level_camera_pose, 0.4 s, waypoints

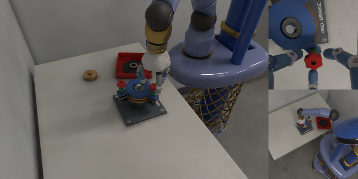R 63 503 549, 0 100 0, 95 0 -32, 42, tips 0 -29 146, 25 15 147, -25 14 146. Camera 647, -1 69 73, 100 1 0
R516626387500600500595500468042t500500500i500500500m500500500

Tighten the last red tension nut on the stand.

R516626387500600500597500522013t500515500i486492499m512494500
